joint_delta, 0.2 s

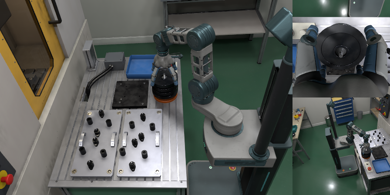R joints 44 2 -1 122 0 59 -93, 381 -333 152, 0 0 -100, 69 72 0, 160, tips 0 -95 157, 94 0 157, 0 94 157, -95 0 157. Torso joints 590. Base. Camera 304 899 1203, 11 -70 -70, -99 -7 -9

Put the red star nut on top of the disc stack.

R502500490478500533498500t500504501i496500501m500496501r504500501 B500500500
